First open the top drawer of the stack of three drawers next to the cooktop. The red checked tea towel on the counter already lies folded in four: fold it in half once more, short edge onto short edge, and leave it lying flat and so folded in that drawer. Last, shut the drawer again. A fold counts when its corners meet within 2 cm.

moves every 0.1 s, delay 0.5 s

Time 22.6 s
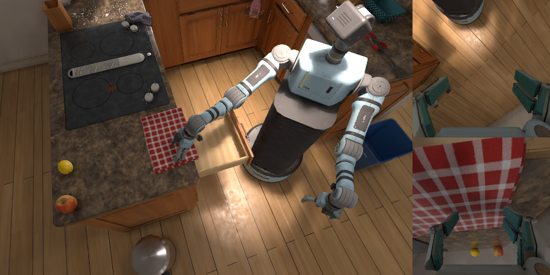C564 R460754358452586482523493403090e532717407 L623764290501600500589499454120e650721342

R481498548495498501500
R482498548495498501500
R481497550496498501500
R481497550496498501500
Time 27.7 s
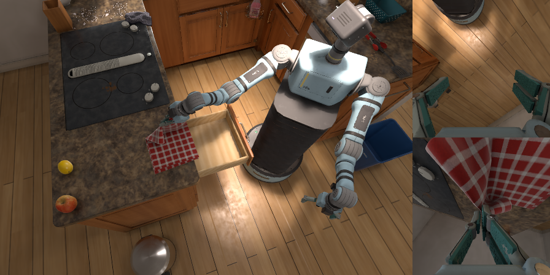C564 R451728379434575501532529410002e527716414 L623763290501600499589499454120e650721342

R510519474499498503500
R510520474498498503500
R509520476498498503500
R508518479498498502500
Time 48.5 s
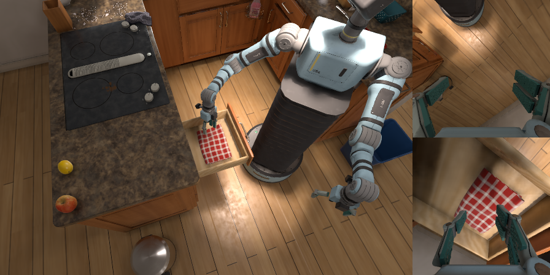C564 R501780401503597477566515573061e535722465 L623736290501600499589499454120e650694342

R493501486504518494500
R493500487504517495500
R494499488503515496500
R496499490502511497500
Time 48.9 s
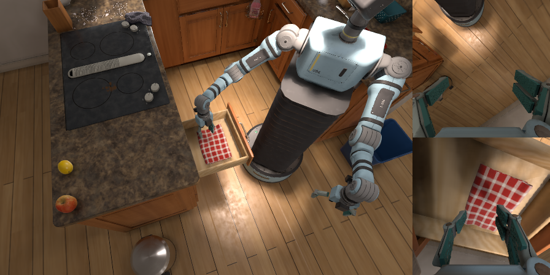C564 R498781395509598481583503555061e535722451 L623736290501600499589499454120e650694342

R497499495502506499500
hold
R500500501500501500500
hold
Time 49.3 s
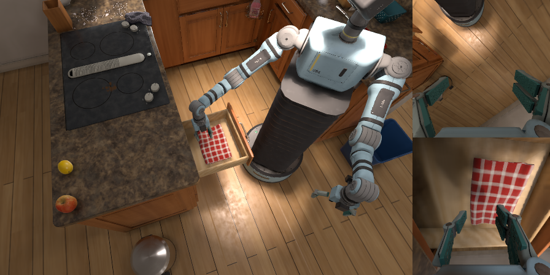C564 R495781389514598484594492533061e533719438 L623736290501600499589499454120e650694342

hold
hold
R500505500e500505500 L501505500e500505500
R500513500e500513500 L501513500e500513500
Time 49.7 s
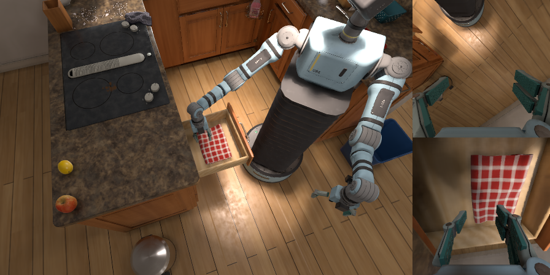C564 R494781387515598485596489525061e532716432 L623736290501600500589499454120e650694342

R500522500e500521499 L500522500e500521500
R500526499e500524499 L500526500e500524500
R500526499e501523499 L500526500e500525500
R500523500e500522499 L500524500e500523500
R500520500e500522500 L500521500e500521500
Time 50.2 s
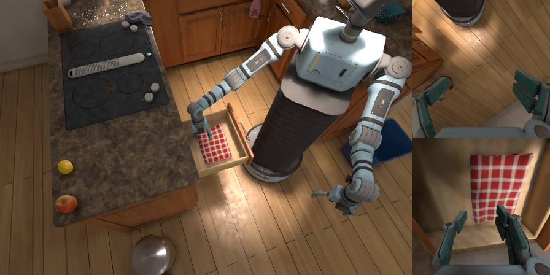C564 R494782387515598484596489525061e533716433 L623736290501600500589499454120e650694342

R500514500e500522503 L500515500e499519499
R500507500e500514503
hold
hold
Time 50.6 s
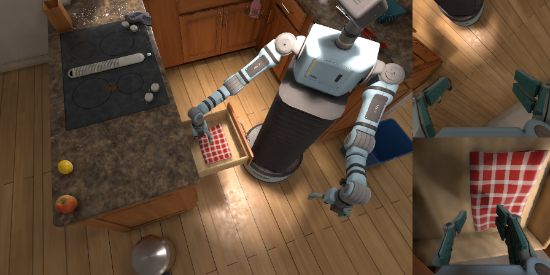C564 R494793387516598484596489525061e533726432 L623747290501600500589499454120e650704342

hold
hold
R500507500
R500513500
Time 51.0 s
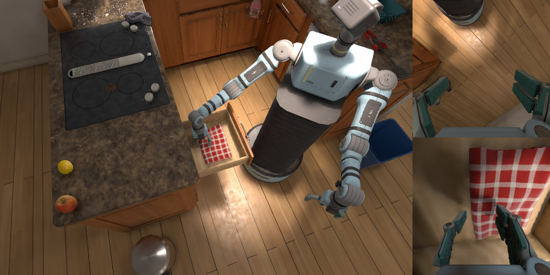C564 R494799387515598484596489525061e533734433 L623754290501600500589499454120e650712342

R501514499500499501500
R500514499
R499514500
R499513499
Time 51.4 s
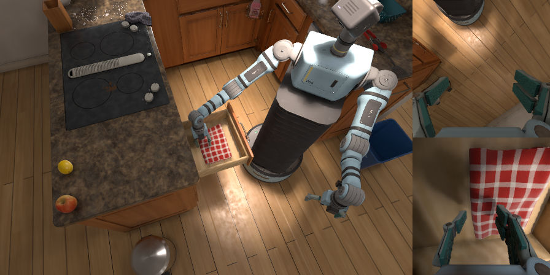C564 R494799387515598484596489525061e533734433 L623753290501600500589499454120e650711342

R499508499
hold
R500501500
hold
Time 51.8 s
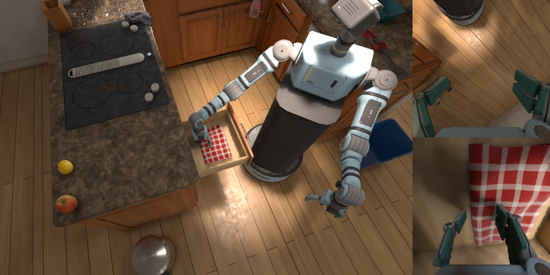C564 R494805387515598484596489526061e533733430 L623753290501600500589499454120e650711342

hold
R499501500500500501460
R499501500500500500460
R500501500500500500460
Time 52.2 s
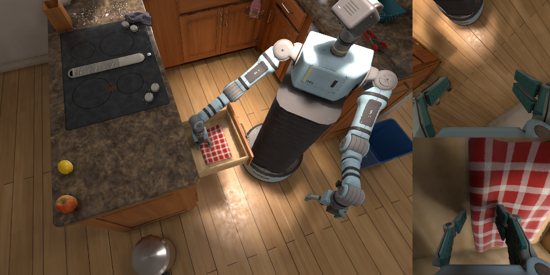C564 R494808386515598484596489526061e533731426 L623754290501600500589499454120e650711342

R500501500500500501460
R499502500500500501490
R499503500500500500492
R500503501500500500493
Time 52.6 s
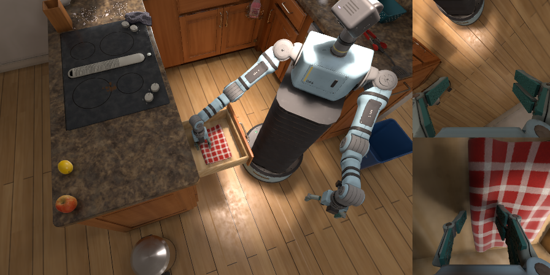C564 R494808386515598485596490526057e533731426 L623753290501600500589499454120e650711342

R501502501500500500492
R501503501500500500494
R501503501499500500494
R501503501499500500494
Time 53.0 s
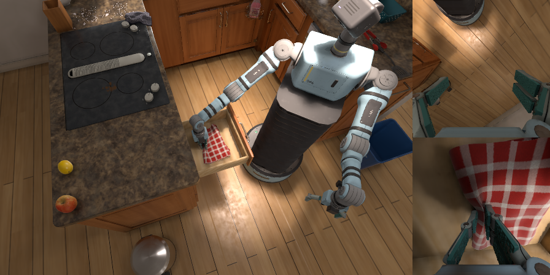C564 R494808386514598485596490526014e533731426 L623753290501600500589499454120e650711342

hold
hold
hold
R503492501
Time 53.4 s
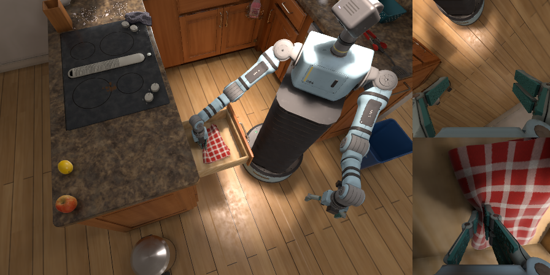C564 R494808386514598485596490526011e533731426 L623753290501600500589499454120e650711342

R507481502
R511476503500500500500
R512474504
R514473504499500500500
R515473505
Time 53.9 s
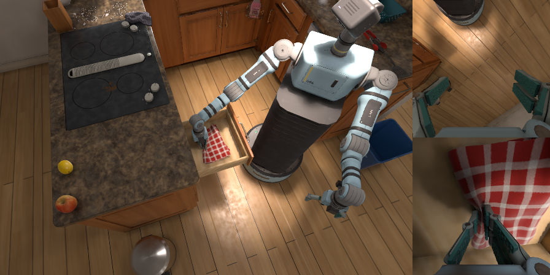C564 R494808386514598484596490526010e533732427 L623753290501600500589499454120e650711342

R518473507500499500490
R520473508500499499500
R522473507500499499500 L500500501
R523474507500500499500
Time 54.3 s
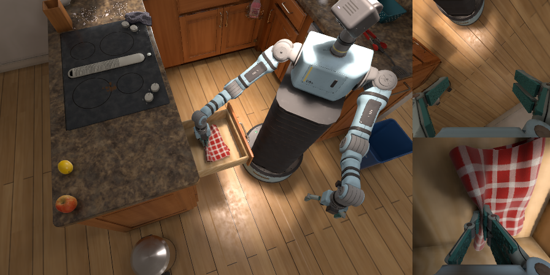C564 R497798387512598484596492525005e535738437 L623753290501600500589499454120e650711342

R524476507500500499500
R524477507500499499500
R525479508500499499500
R526480510
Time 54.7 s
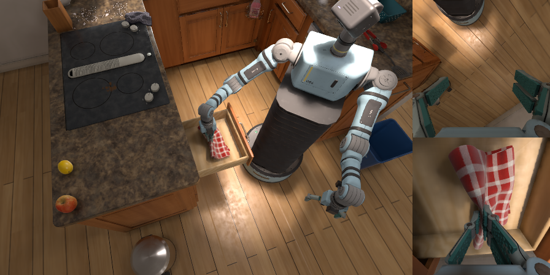C564 R504787390509598483597495526005e535740447 L623754290501600500589499454120e650711342

R526482509
R523485508501500499500
R514491505
hold
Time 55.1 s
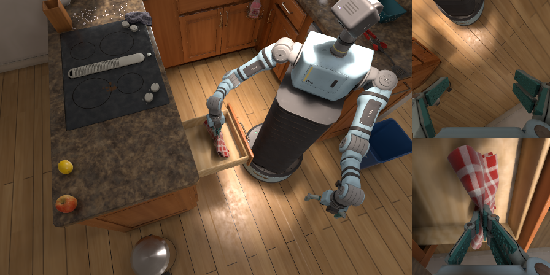C564 R514776393508598483597497526005e534739454 L623754290501600500589499454120e650711342

hold
hold
R501499500
hold
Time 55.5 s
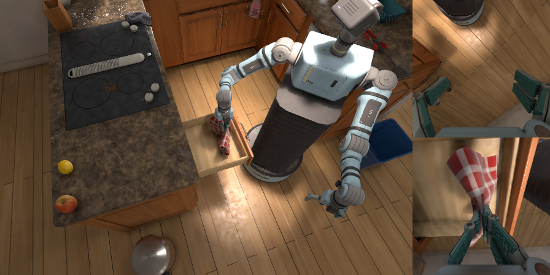C564 R524768396507598482597498525005e533737459 L623754290501600500589499454120e650711342

hold
hold
hold
hold
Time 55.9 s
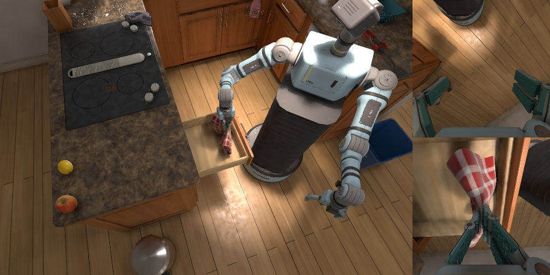C564 R525768397508598483597497526005e533737459 L623754290501600500589499454120e650711342

hold
hold
hold
hold
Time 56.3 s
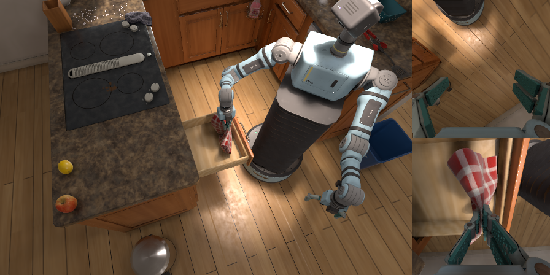C564 R525768397508598483597497526005e533737459 L623754290501600500589499454120e650711342

R500500500
hold
hold
hold
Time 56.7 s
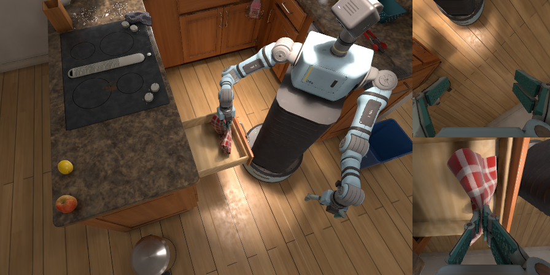C564 R525768397508598483597497526005e533737459 L623754290501600500589499454120e650711342

hold
hold
hold
R508497503499500497500
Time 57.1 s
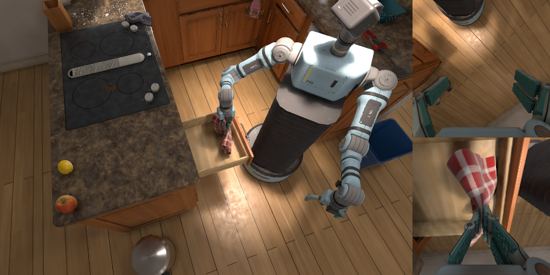C564 R525768397508598483597497526005e533737459 L623754290501600500589499454120e650711342

R516495505499500494500
R519494506499500493500
R517495506500500493500
R508502503
R498510499501499498500
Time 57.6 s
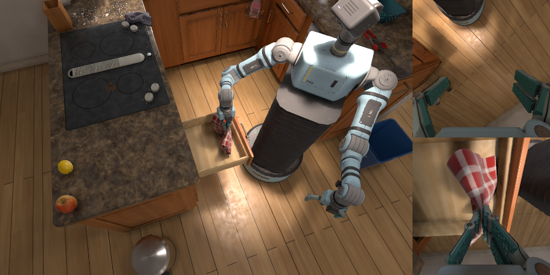C564 R525768397508598483597497526005e533737459 L623754290501600500589499454120e650711342

R492514497
R490513497501500501500
R489512497501500501500
R488511497501500501500
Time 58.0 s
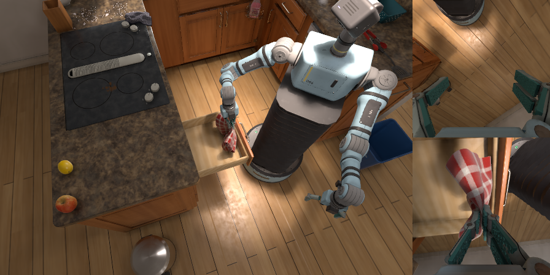C564 R532766399515597482596490525005e531735463 L623754290501600500589499454120e650711342

R487510496
R486509496
R487508496501500502500
R487507495
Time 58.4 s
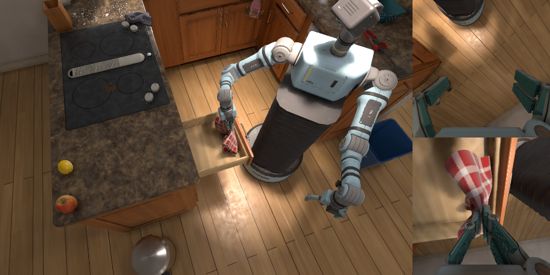C564 R530771398517597483596487526005e533737462 L623754290501600500589499454120e650712342

R487508495500500502500
R486508495
R486508496499500502500
R487507497
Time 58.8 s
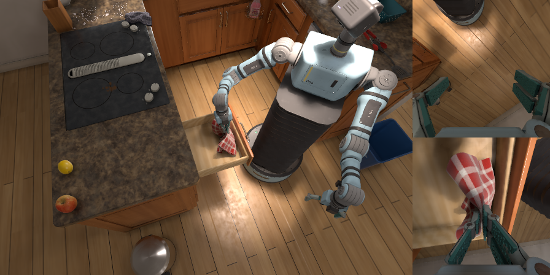C564 R524776397518597485596487526005e534739459 L623754290501600500589499454120e650712342

R491504498
hold
hold
hold
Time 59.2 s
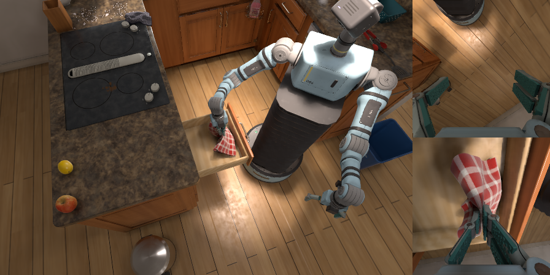C564 R519779395517597485596487526005e535740455 L623754290501600500589499454120e650712342

hold
hold
hold
hold
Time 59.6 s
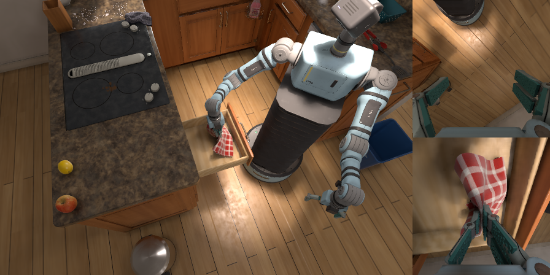C564 R515781394515598485596489526005e535740453 L623754290501600500589499454120e650712342

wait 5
R501498500
R506490501
R512482502499501498500
R515478503499500497500
R516478504499500496500
R517480504499500496500
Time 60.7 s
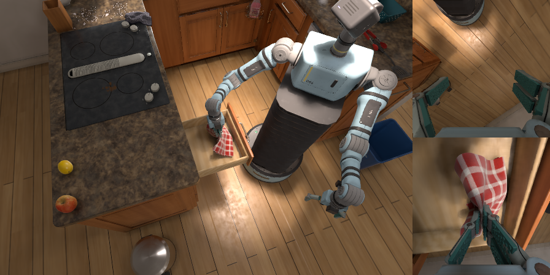C564 R515781394515598485596489526005e535740454 L623754290501600500589499454120e650711342

R519483503499500496500
R519486503499500495500
R520487503499500495500
R520488503499500496500
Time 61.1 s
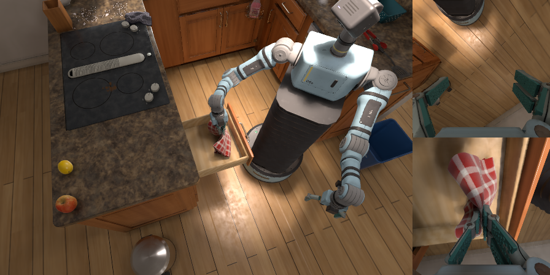C564 R520774394516597483596489526005e533738456 L623754290501600500589499454120e650711342

R518490503499500496500
R511494502
hold
hold
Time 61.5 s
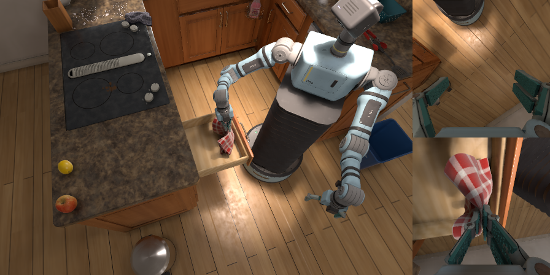C564 R528767396520596481596485525005e531736459 L623754290501600500589499454120e650711342

hold
R501500500
hold
hold
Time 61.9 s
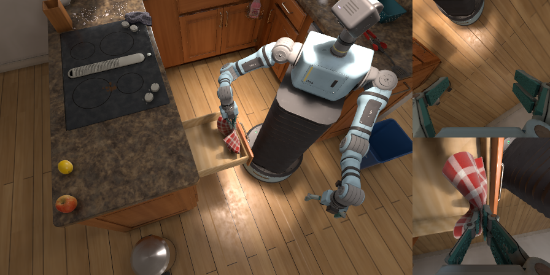C564 R534764397523595480595482525005e530734462 L623754290501600500589499454120e650711342

hold
hold
hold
hold
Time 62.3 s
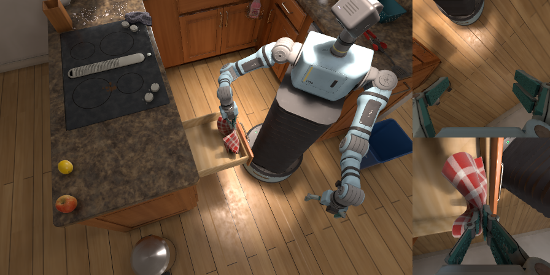C564 R534764397524595480595481525005e530734461 L623754290501600500589499454120e650711342

hold
hold
hold
hold
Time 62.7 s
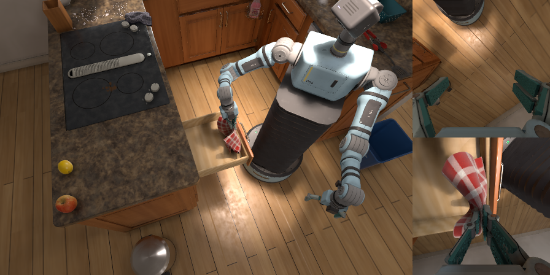C564 R534764397524595480595481525005e530734461 L623754290501600500589499454120e650711342

hold
hold
hold
hold
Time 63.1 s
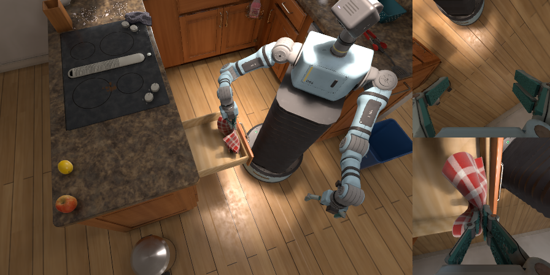C564 R534764397524595480595481525005e530734461 L623754290501600500589499454120e650711342

hold
hold
hold
hold
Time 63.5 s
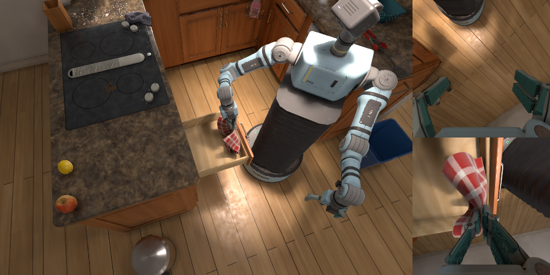C564 R534764397524595480595481525005e530734461 L623754290501600500589499454120e650711342

hold
hold
hold
hold
hold
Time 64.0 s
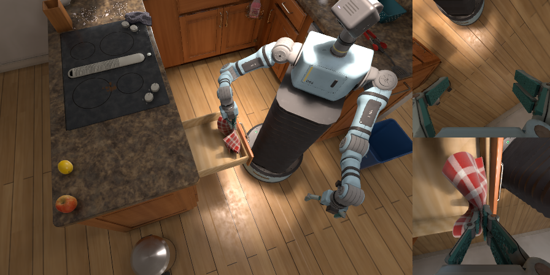C564 R534764397524595480595481525005e530734461 L623754290501600500589499454120e650711342

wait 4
R498494499
R496488499
R496486499499500501500
R496488499
R498493500
hold
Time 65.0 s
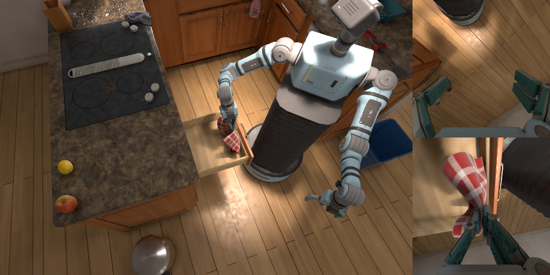C564 R534764397524595480595481525005e530734461 L623754290501600500589499454120e650711342

hold
hold
hold
hold
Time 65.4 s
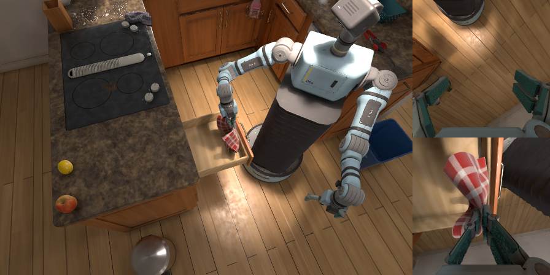C564 R532759396523595479595483525005e528732461 L623754290501600500589499454120e650711342

hold
hold
hold
hold
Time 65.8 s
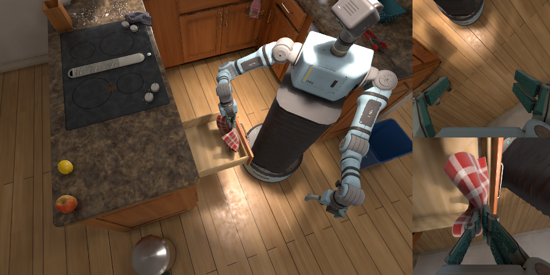C564 R532758396523595479595483525005e528731461 L623754290501600500589499454120e650711342

hold
hold
hold
hold
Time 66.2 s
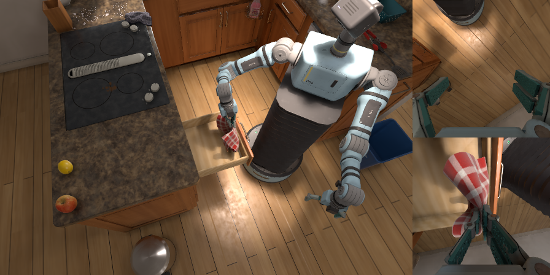C564 R532758396523595479595483525005e528731461 L623754290501600500589499454120e650711342

hold
R500500500
R498506499
R495512498
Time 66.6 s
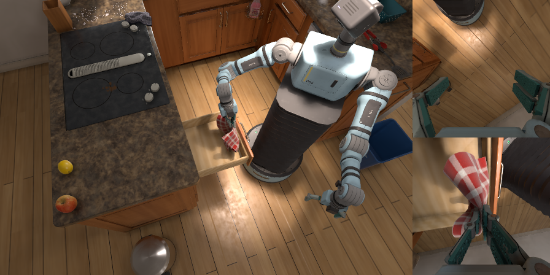C564 R532758396523595479595483525005e528731461 L623754290501600500589499454120e650711342

R493514497
R490513497500500501500
R486512497501500501500
R482509496
R480507495501500502500
R479507495
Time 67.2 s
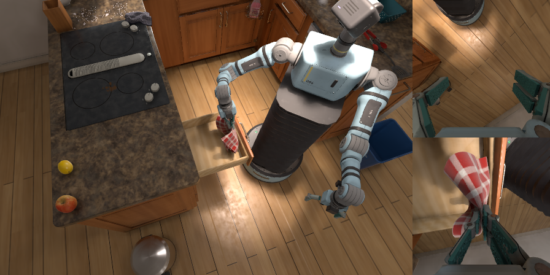C564 R530762396524595480595482526005e529733460 L623754290501600500589499454120e650711342

R480508495501500502500
R481509496501500503500
R482511497
R482512497500501503500
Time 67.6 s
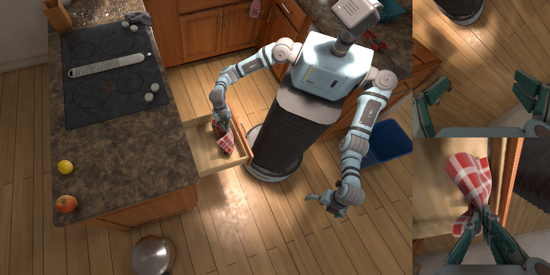C564 R524767394524595481595481526005e530735457 L623754290501600500589499454120e650712342

R483513497501501503500
R484514497501500503500
R486514497
R488513497500500503500
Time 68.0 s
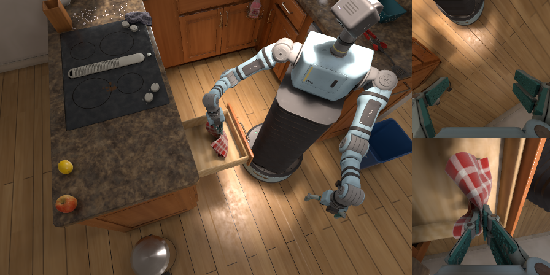C564 R515771392522596482595483526005e530735452 L623754290501600500589499454120e650712342

R492508498
hold
hold
hold
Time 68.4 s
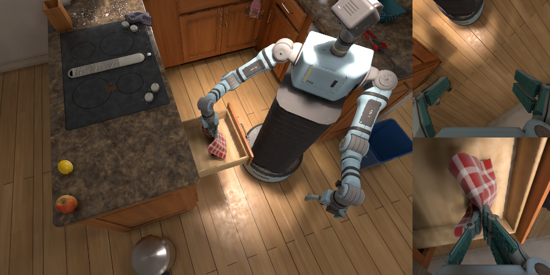C564 R509777391521596484595484526005e531736448 L623754290501600499589499454120e650712342

hold
hold
hold
hold
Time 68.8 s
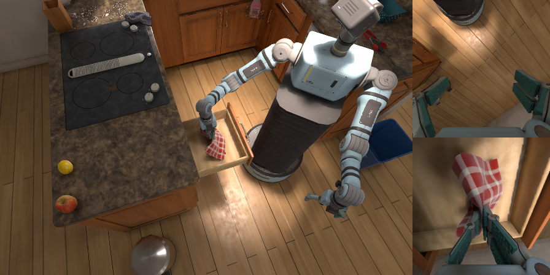C564 R506780390518597483596487526005e532736446 L623754290501600500589499454120e650712342

hold
R497504502501499500500
R494509504502499501500
R492511504501499502500
R492511504501498502500
R492510504501498502500
R492510503502498502500
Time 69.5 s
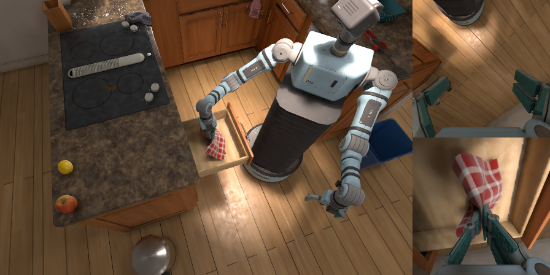C564 R506780390518597484596487526005e532736446 L623754290501600500589499454120e650711342

R492511503
R492511502501499502500
R492511501501498502500
R493511501501498502500
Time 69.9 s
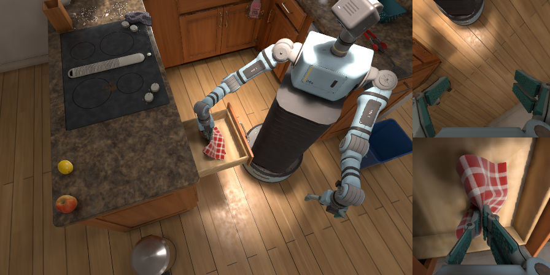C564 R502785392517597486595487528005e532737445 L623754290501600500589499454120e650712342

R492511501501498502500
R493510502502498502500
R496506501
hold
